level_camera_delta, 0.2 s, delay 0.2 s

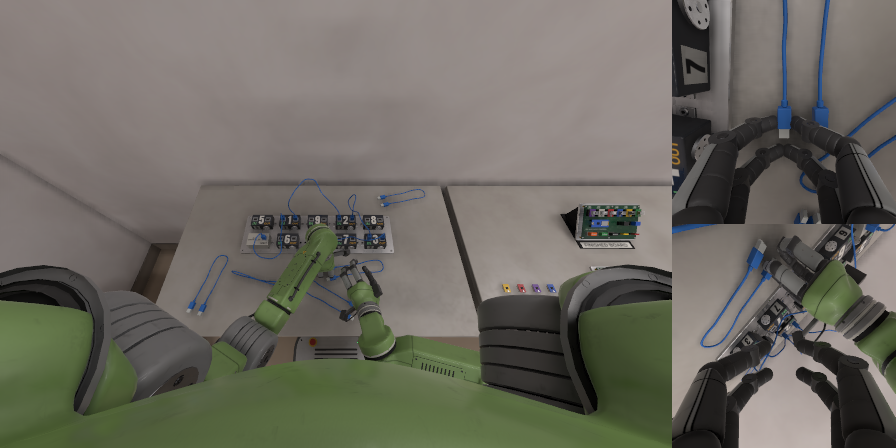R 63 688 226, -13 49 86, -69 -67 28, 27, tips 18 -21 147, 18 22 147, -18 22 147, -18 -22 147. L -42 828 277, 0 100 0, 15 0 -99, 10, tips 19 13 146, 18 -13 146, -18 -5 146, -18 6 146. Base. Head 0 60. Camera 843, 0 87 50, 100 0 0

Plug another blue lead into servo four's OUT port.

R500500500t500500500i500500500m500500500r500500500 L500495501500501499490t500470482i500541471m500539469r500461469 B500500500 E499500
